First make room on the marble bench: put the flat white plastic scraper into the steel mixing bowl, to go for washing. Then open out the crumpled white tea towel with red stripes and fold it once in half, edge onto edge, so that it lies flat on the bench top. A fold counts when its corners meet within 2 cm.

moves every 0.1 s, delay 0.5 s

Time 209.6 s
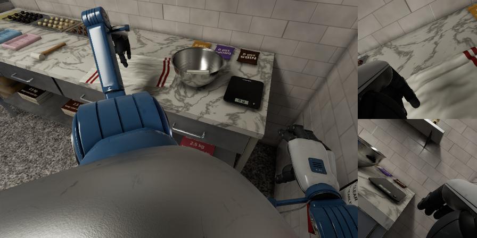C548 R586630329513582556518443580136t521485675i530649677m506649678r482650673l460647646e593649174 L434625472511599500497500400036t521474677i521394678m509439605r485443594l470445584e446634363

L524500475497498495500
L515499484497499497500
L507499492498499498500
hold
hold
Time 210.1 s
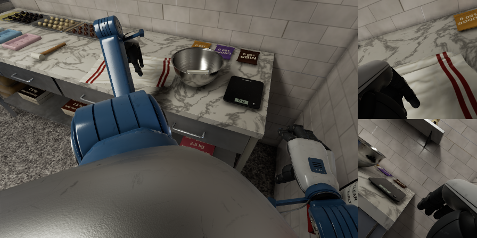C548 R585630329513582556518443580136t521485675i530649677m506649678r482650673l460647646e593649174 L454626453522597498506496400036t521474677i521394678m509439605r485443594l470445584e458646354

hold
L514503494499502499500
L528509491500503499500
L534512490500504499500
L532511490500504499500
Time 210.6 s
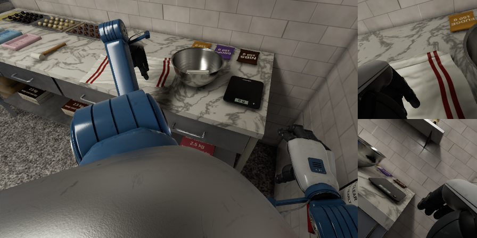C548 R585630329513582556518443580136t521485675i530649677m506649678r482650673l460647646e593649174 L460627448526596496509494401036t521474677i521394678m509439605r485443594l470445584e464649351

L529511491500503499500
L526511491500503499500
L519510493
L512511496499501499500
L505510498500501499500
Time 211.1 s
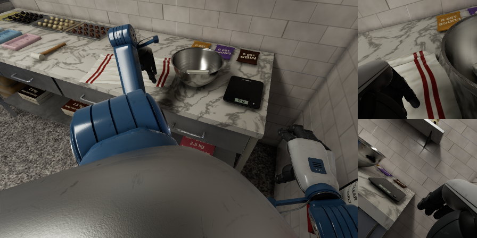C548 R585630329513582556518443580136t521485675i530649677m506649678r482650673l460647646e593649174 L472631445527596494504493400036t521474677i521394678m509439605r485443594l470445584e468652347

L500509498
L499506498500500499500
L499503499
hold
hold
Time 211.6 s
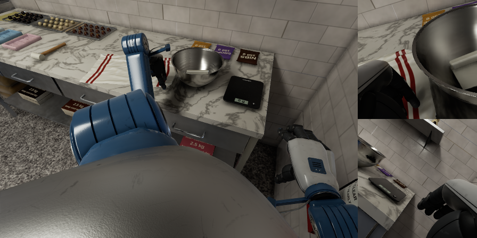C548 R585630329513582556518443580136t521485675i530649677m506649678r482650673l460647646e593649174 L483637442527596493500492400036t521474677i521394678m509439605r485443594l470445584e474656341

hold
hold
L494502487499503501500i500498501
L489502476499505502500
L486502471499506503500
L486502471499506503500
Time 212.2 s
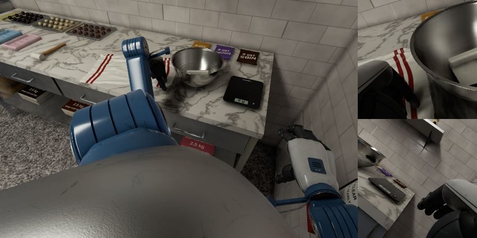C548 R585630330513582556518443580136t521485675i530649677m506649678r482650673l460647646e593649174 L483640442528596494500494400036t521474677i521395678m509439605r485443594l470445584e474657339

L486502472498506503500i500503500e469503484
L487501472497507503500i499504499e452500480
L485501472498507503500i499504499e444497478
L485501472498506502500e444494475
L486500471498506502500i500502500e445491475
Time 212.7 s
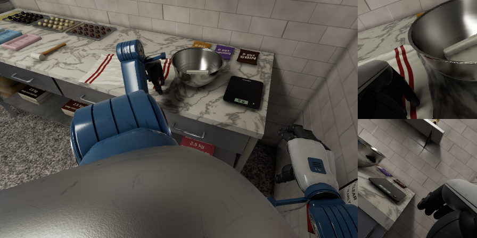C548 R585630330513582556518443580136t521485675i530649677m506649678r482650673l460647646e593649174 L478639433524597494493495400038t522474677i522391679m509438605r485443594l470445584e471659334

L487500472498506502500e447487474
L488500477499505502500e453486477
L491500482499504501500e463487482
L495500489i500500501e479492491
hold
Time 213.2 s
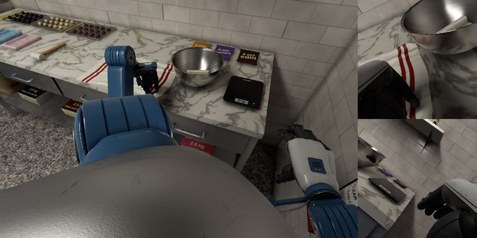C548 R585630330513582556518443580136t521485675i530649677m506649678r482650673l460647646e593650174 L471640419517598491482494402036t522474677i521394678m509438605r485443594l470445584e448659322

hold
Li500500499
L499501498499501500500i500499499
Le488493499
Li500499500e477487496
